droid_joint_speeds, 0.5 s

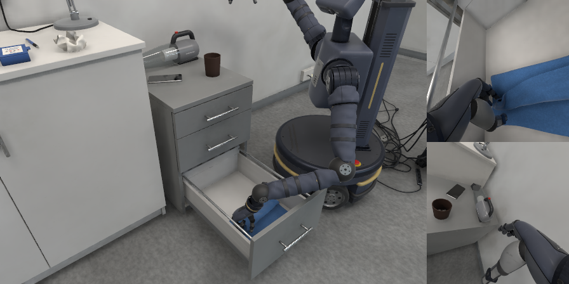R joints 141 44 -87 86 -81 104 -136, 470 -230 873, 0 0 -100, 100 0 0, 96, tips 15 -12 123, 21 106 124, 4 106 125, -13 107 122, -28 104 102. L joints -6 38 3 78 44 -53 -30, 403 490 103, -21 20 -96, -93 25 26, 19, tips 15 -23 125, 15 -70 125, 6 -43 72, -10 -41 64, -22 -40 58. Torso joints 169. Camera 415 1347 1140, 11 -82 -57, -99 -12 -2

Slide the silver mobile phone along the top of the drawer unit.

[0.00, 0.00, 0.00, 0.00, 0.00, 0.00, 0.00, 0.00, 0.000, 0.000, 0.000, 0.000, 0.000, 0.000, 0.000, 0.000, 0.000, 0.000, 0.000, 0.000, 0.000, 0.000, 0.000, -0.07, 0.06, 0.05, 0.22, -0.01, -0.14, 0.12, 0.81, 0.000, 0.000, 0.000, 0.000, 0.002, -0.001, 0.000, 0.000, 0.004, 0.000, 0.000, 0.002, 0.000, 0.000, 0.000, 0.000]
